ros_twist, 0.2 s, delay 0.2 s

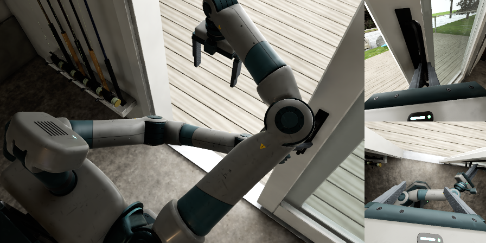R 599 -50 1216, 0 0 -100, 0 -100 0, 128. L 705 -389 969, 74 -58 -34, -62 -79 0, 16. Camera 36 -402 2007, 38 35 -85, 62 -78 -4

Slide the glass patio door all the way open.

right_twist: {linear: {x: -0.002, y: 0.006, z: 0.001}, angular: {x: 0.00, y: 0.00, z: 0.00}}
right_gripper: {position: 0.128}
left_twist: {linear: {x: 0.001, y: 0.017, z: 0.001}, angular: {x: 0.00, y: 0.00, z: 0.00}}
left_gripper: {position: 0.000}
